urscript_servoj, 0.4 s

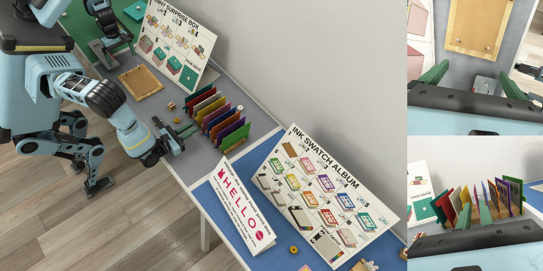R joints 2 123 -55 106 -72 -84 11, 411 -634 96, 100 -2 2, -2 -100 -2, 18. L joints 130 6 -97 104 -82 67 7, 393 -103 70, 0 -26 -97, -100 0 0, 110. Torso joints 380. Base. Camera 7 -1226 1168, 33 42 -84, 79 -61 0
servoj([0.0418, 2.1391, -0.9606, 1.8585, -1.2526, -1.4611, 0.2004]) # right
rq_move(212) # right
servoj([2.2683, 0.1031, -1.6977, 1.8104, -1.4383, 1.1651, 0.1243]) # left
rq_move(0) # left
set_torso([0.380])
set_base([0.000, 0.000, 0.0000])

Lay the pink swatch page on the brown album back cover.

servoj([0.0303, 2.1406, -0.9642, 1.8580, -1.2726, -1.4563, 0.1901]) # right
servoj([2.2594, 0.0975, -1.7061, 1.8095, -1.4501, 1.1575, 0.1292]) # left
